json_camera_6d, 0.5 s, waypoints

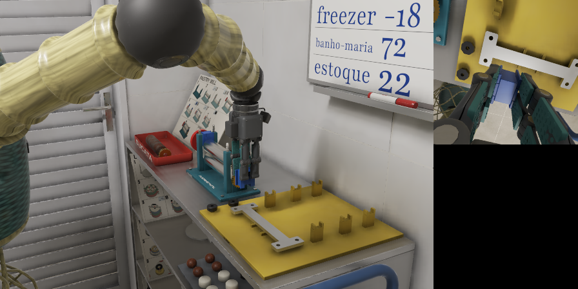R 73 64 1086, 2 96 29, 43 26 -87, 28. Base. Camera 546, -2 -95 -30
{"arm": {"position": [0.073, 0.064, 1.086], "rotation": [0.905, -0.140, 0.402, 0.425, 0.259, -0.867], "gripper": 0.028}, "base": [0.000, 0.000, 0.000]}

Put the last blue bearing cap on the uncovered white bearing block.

{"arm": {"position": [0.056, -0.070, 1.241], "rotation": [0.905, -0.144, 0.400, 0.425, 0.263, -0.866], "gripper": 0.018}, "base": [0.000, 0.000, 0.000]}
